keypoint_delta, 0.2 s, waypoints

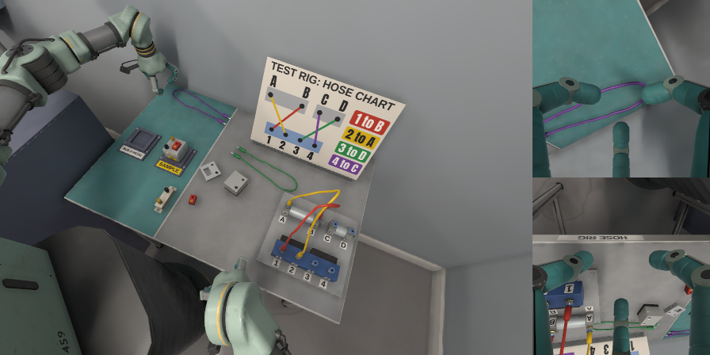R -27 634 41, -8 97 22, -65 -22 73, 65, tips 0 -40 146, 35 20 147, -36 21 147. L -333 674 731, 3 100 8, -89 -1 45, 44, tips 0 30 132, 26 -15 133, -26 -15 132. Base. Camera 765, 8 88 47, 100 -9 0

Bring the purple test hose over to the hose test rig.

R501501500497498503503500496t500500500i500500500m501500500 L501500500504500498496500502t500500500i500500499m500500500 B482537471
